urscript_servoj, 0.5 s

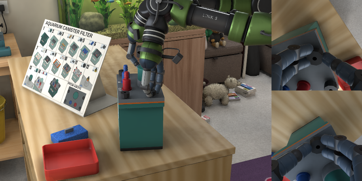R joints -14 20 84 -17 -75 -143, 639 -103 212, -11 10 -99, -92 36 14, 14, tips 0 -16 144, 12 15 145, -12 15 146. L joints -20 22 80 -33 -94 -97, 625 75 208, -1 -14 -99, 41 90 -13, 13, tips 0 15 144, 12 -14 145, -12 -16 146. Torso joints 845. Base. Camera 666 1128 672, 0 -92 -40, -100 0 -2
servoj([-0.2444, 0.3460, 1.4676, -0.2959, -1.3069, -2.4970]) # right
rq_move(228) # right
set_thumb([0.000, -0.016, 0.144]) # right
set_index([0.012, 0.015, 0.145]) # right
set_middle([-0.012, 0.015, 0.146]) # right
servoj([-0.3482, 0.3899, 1.3905, -0.5692, -1.6493, -1.7015]) # left
rq_move(228) # left
set_thumb([0.000, 0.015, 0.144]) # left
set_index([0.012, -0.014, 0.145]) # left
set_middle([-0.012, -0.016, 0.146]) # left
set_torso([0.845])
set_base([0.000, 0.000, 0.0000])

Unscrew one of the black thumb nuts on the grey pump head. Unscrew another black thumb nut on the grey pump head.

servoj([-0.2109, 0.3349, 1.4842, -0.0564, -1.2221, -2.9420]) # right
rq_move(255) # right
set_thumb([0.000, 0.013, 0.128]) # right
set_index([0.012, -0.006, 0.135]) # right
set_middle([-0.012, -0.008, 0.134]) # right
servoj([-0.3569, 0.4411, 1.3156, -0.5849, -1.8562, -1.3348]) # left
rq_move(255) # left
set_thumb([0.000, -0.010, 0.130]) # left
set_index([0.012, 0.006, 0.136]) # left
set_middle([-0.012, 0.004, 0.136]) # left
set_base([0.000, 0.000, -0.0003])
